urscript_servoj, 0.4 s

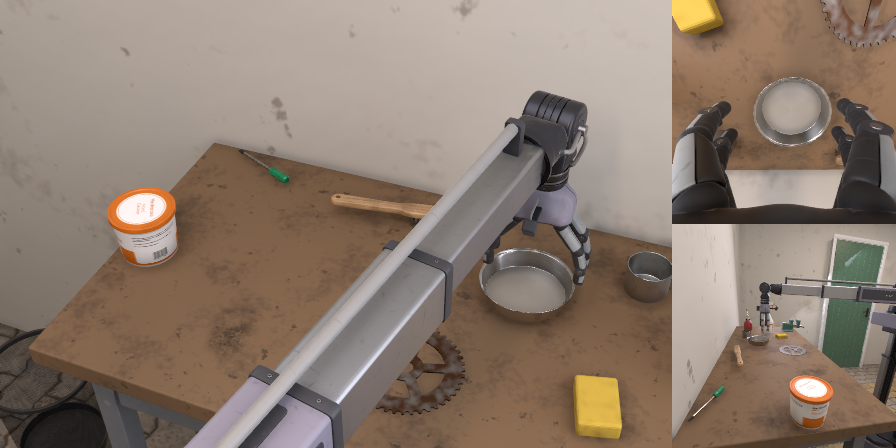R joints 10 204 232 0 -90 -101, 951 -163 123, 0 0 -100, -2 100 0, 119, tips 18 -67 147, 18 67 147, -18 67 147, -18 -67 147. Torso joints 889. Camera -100 -341 1072, 69 33 -64, 40 -91 -4
servoj([0.1788, 0.204, 0.232, -0.0003, -1.5711, -1.7688])
rq_move(15)
set_thumb([0.018, -0.067, 0.147])
set_index([0.018, 0.067, 0.147])
set_middle([-0.018, 0.067, 0.147])
set_ring([-0.018, -0.067, 0.147])
set_torso([0.889])

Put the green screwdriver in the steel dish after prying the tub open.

servoj([0.1050, 0.209, 0.236, -0.0012, -1.5711, -1.8153])
rq_move(71)
set_thumb([0.018, -0.056, 0.147])
set_index([0.018, 0.050, 0.147])
set_middle([-0.018, 0.050, 0.147])
set_ring([-0.018, -0.050, 0.147])
